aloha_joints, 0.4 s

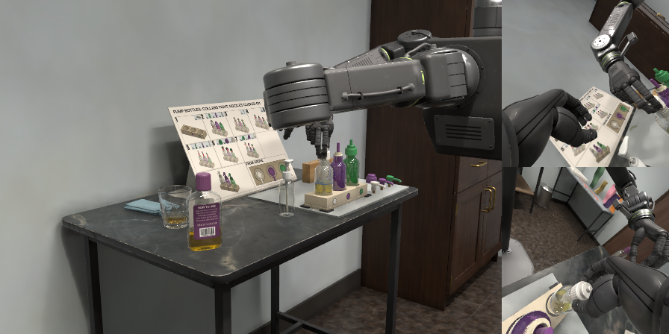R joints 105 26 -115 98 135 -48 -61, 443 9 156, 0 -2 -100, -34 94 -2, 27, tips 13 20 104, 20 60 105, 6 61 105, -8 36 48, -18 34 44. L joints 79 77 -93 135 8 -18 74, 474 138 223, 48 -43 -77, -57 51 -64, 14, tips 13 -26 105, 17 -53 105, 4 -53 106, -11 -53 102, -23 -55 92. Torso joints 652. Base. Camera -310 1153 397, 65 -73 -20, -75 -66 -1
[1.378, 1.339, -1.617, 2.350, 0.135, -0.305, 1.286, 0.18, 0.013, -0.026, 0.105, 0.017, -0.053, 0.105, 0.004, -0.053, 0.106, -0.011, -0.053, 0.102, -0.023, -0.055, 0.092, 1.836, 0.447, -2.005, 1.702, 2.359, -0.838, -1.059, 0.34, 0.013, 0.020, 0.104, 0.020, 0.060, 0.105, 0.006, 0.061, 0.105, -0.008, 0.036, 0.048, -0.018, 0.034, 0.044, 0.652, 0.000, 0.000, 0.000]

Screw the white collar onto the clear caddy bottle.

[1.376, 1.338, -1.615, 2.348, 0.133, -0.303, 1.289, 0.18, 0.013, -0.026, 0.105, 0.017, -0.052, 0.105, 0.004, -0.053, 0.106, -0.011, -0.053, 0.102, -0.023, -0.055, 0.092, 1.832, 0.436, -2.015, 1.705, 2.358, -0.820, -1.057, 0.16, 0.013, 0.027, 0.103, 0.019, 0.056, 0.105, 0.006, 0.057, 0.104, -0.008, 0.036, 0.048, -0.018, 0.034, 0.044, 0.652, 0.000, 0.000, 0.000]
